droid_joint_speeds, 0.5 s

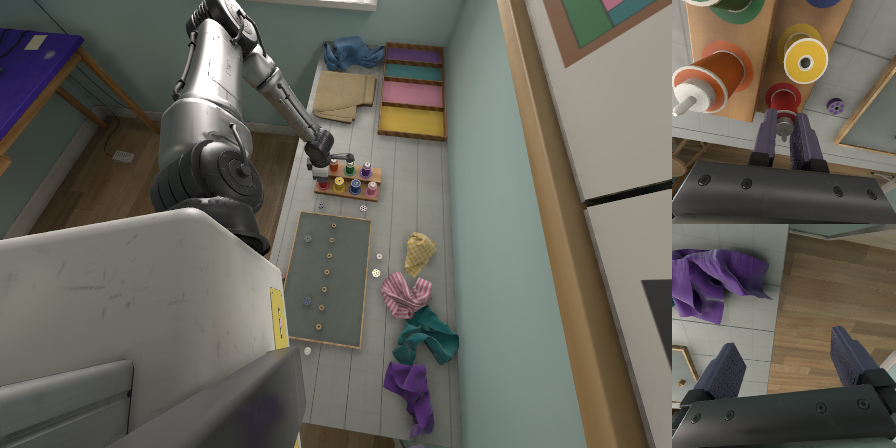R joints 15 69 -52 131 -129 79 -123, 293 -322 149, 0 0 -100, 0 -100 0, 94. L joints 29 91 -89 110 61 -36 20, 216 531 83, 0 0 -100, -26 -97 0, 18. Torso joints 552. Head 79 69. Camera 171 55 815, 7 35 -93, 98 -20 0

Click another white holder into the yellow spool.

[0.00, 0.00, 0.00, 0.00, 0.00, 0.00, 0.00, 0.00, 0.00, 0.00, 0.00, 0.00, 0.00, 0.00, 0.00, 0.64, 0.000, 0.00, 0.00]
